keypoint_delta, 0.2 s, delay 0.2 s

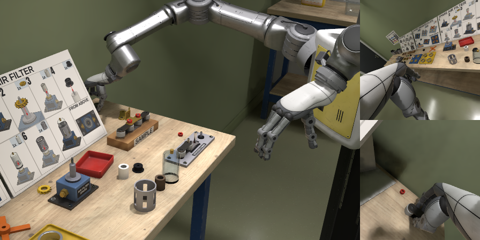R -271 723 1550, -7 100 3, -92 -8 37, 18, tips 15 32 134, 26 67 135, 6 66 136, -11 43 71. L 249 469 865, 0 100 0, 94 0 35, 104, tips 9 10 133, 25 -112 135, 6 -113 135, -11 -113 131. Base. Camera 745, 2 44 90, 100 -6 0

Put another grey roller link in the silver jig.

R500500500483499507517501493t500507498i500496499m500495498r500500500 L500500500500500500500500500 B500500500
